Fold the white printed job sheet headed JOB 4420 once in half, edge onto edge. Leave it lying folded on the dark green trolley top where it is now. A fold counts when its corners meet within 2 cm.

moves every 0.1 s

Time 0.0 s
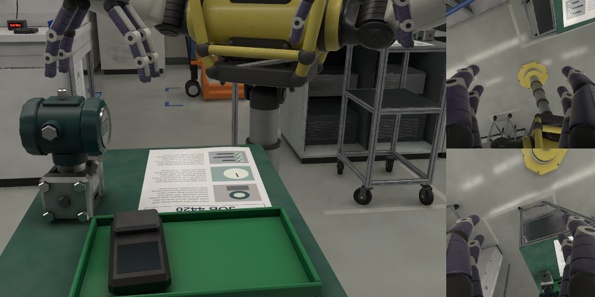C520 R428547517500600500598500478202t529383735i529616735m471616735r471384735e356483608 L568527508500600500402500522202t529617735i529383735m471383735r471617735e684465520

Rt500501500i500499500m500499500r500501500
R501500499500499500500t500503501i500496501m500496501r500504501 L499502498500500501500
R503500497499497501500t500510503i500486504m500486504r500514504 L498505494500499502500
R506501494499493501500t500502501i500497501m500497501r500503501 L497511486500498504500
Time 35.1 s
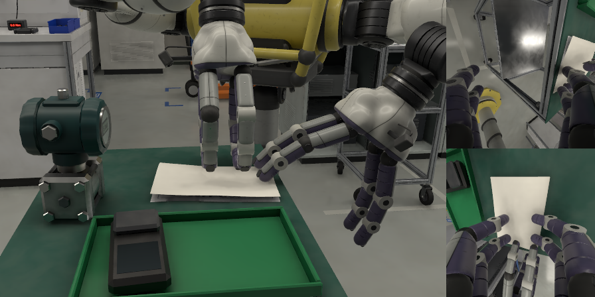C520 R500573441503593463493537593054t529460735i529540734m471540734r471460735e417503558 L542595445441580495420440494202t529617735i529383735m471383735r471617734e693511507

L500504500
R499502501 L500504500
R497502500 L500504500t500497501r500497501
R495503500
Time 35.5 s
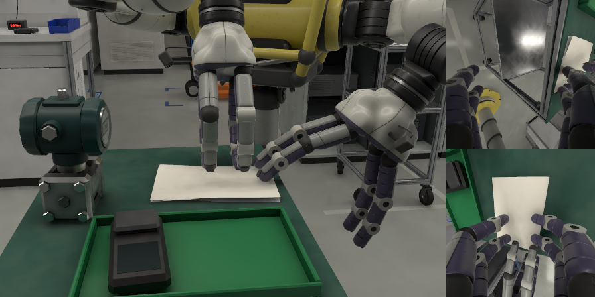C520 R500573441503593463493537593054t529460735i529539734m471539734r471460735e417503558 L542595445440580495420440494202t529618734i529383735m471383735r471618734e694511507

R490503500
R486502500i500502501 Lt500496501r500496502
R483502500m500502501 Lr500495502
R483502499i500503501m500503501 Lt500495502
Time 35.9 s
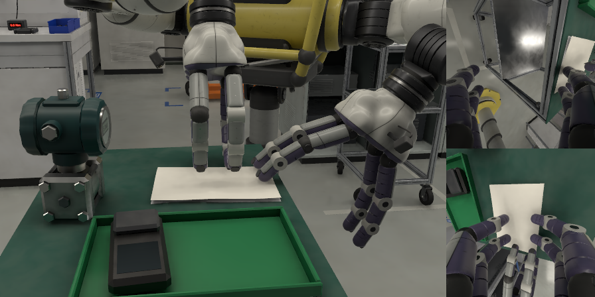C520 R495573441503593463493537593053t529460735i529538734m471539734r471460735e413503559 L542595445440580495420440494202t529618734i529383735m471383735r471619734e693511507

R483502499i500504501 Lt500495502r500494502
R483502499m500503501
R483503500i500504501 Lt500494502r500493502
R483503500m500503501
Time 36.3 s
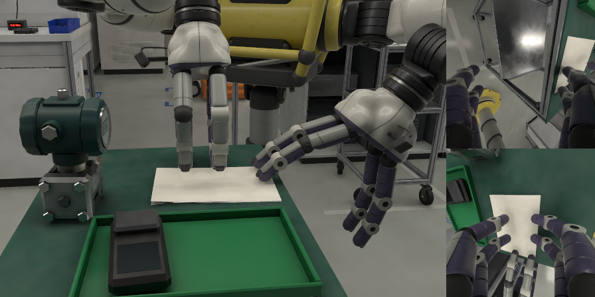C520 R489573441503593463493537593053t529460735i529539734m471539734r471460735e408503561 L542595445440580495420440494202t529618734i529383735m471383735r471618734e693511507

R483503499m500503501
R483503499i500504502
R485503499i500505502m500504501 Lr500493503
R489503499 Lt501494502
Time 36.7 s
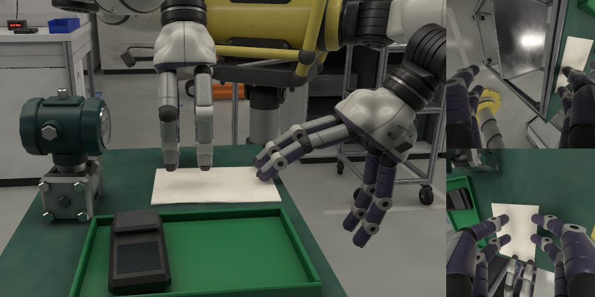C520 R483573441503593463493537593054t529460735i529539735m471540735r471460735e404504562 L541595445440580495420440494202t529617734i529383735m471383735r471618734e693511507

R494503499
Ri500505501
Lt500494502
hold
Ri500505501 L501503500r500493503
R498501500 L501501500
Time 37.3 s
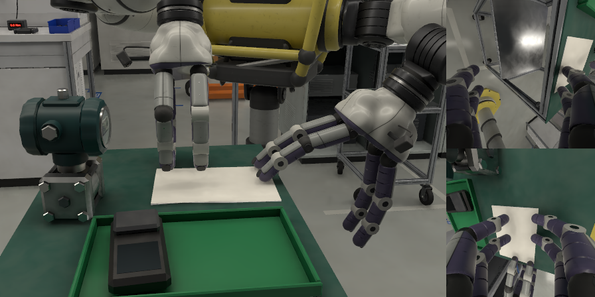C520 R481573441503593463493537593054t529460735i529540735m471541735r471460735e403504563 L542595445440580495421440494202t530617734i529383735m471383735r471617735e693511507

R498497500 L501497500
R499490500i500505501 L501490500r500493502
R501483500i500502500m500499500 L502483500
R501476502i500497499 L504477500t500502500r500501499
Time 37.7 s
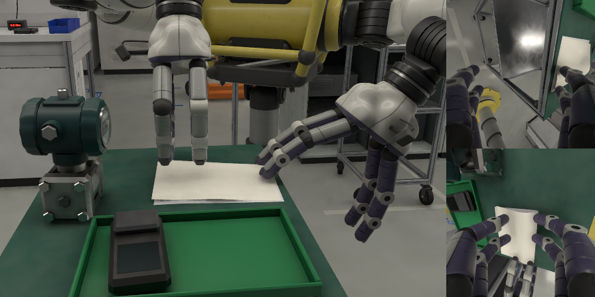C520 R481569441503593463493537593059t529460735i529545736m471543735r471460735e403502563 L542591445441580495420441493202t530611736i529383735m471383735r471610737e694510507

R501473505i500496499m500498499 L508473500t500505499r500506498e504492505
R502468510m500498499 L517471499t500504498r500506498e510492510
R503465514 L526471499t500502499
R504463517 L533471498
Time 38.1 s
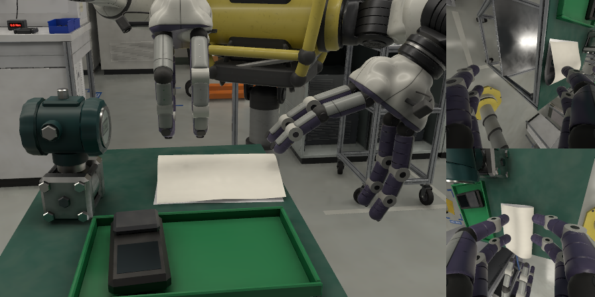C520 R482556445503593462493538592056t529460735i529541735m471540734r471460735e403495565 L549579444441581494420441494202t530616735i529383735m471383735r471616735e698508512

R504468518 L533474498t500501500
R502477513 L526481498
R501486508 L517488499
R501494504 L508495499
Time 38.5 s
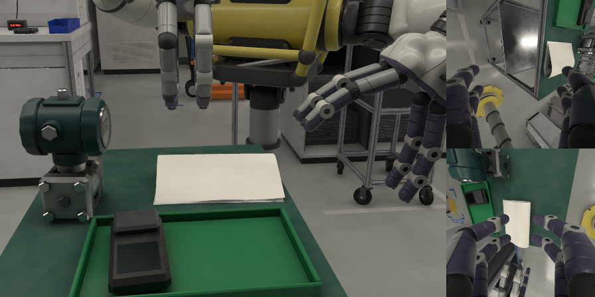C520 R483545451503592462493538592055t529460735i529541735m471540734r471460735e401489568 L560570444441580495420441494202t530617735i529383735m471383735r471616735e705509518

hold
hold
R500500499
hold
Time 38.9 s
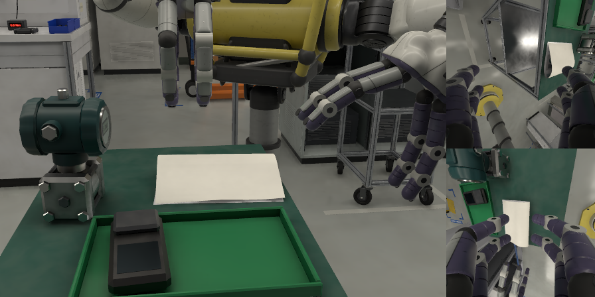C520 R483545451503593463493537593055t529460735i529541735m471540734r471460735e402489568 L561570444441581495420441493202t530617735i529383735m471383735r471616735e705509518

hold
hold
hold
hold
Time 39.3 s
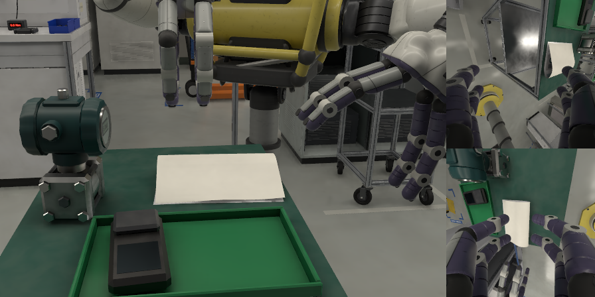C520 R483545451503593463493537593055t529460735i529541735m471540734r471460735e402489568 L561570444441581495419441493202t530617735i529383735m471383735r471616735e705509518

hold
hold
hold
hold
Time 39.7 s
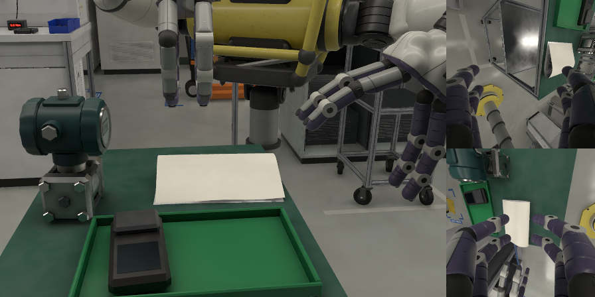C520 R483545451503593463493537593055t529460735i529541735m471540734r471460735e402489568 L561570444441581495419441493202t530617735i529383735m471383735r471616735e705509518

hold
hold
hold
hold
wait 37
done
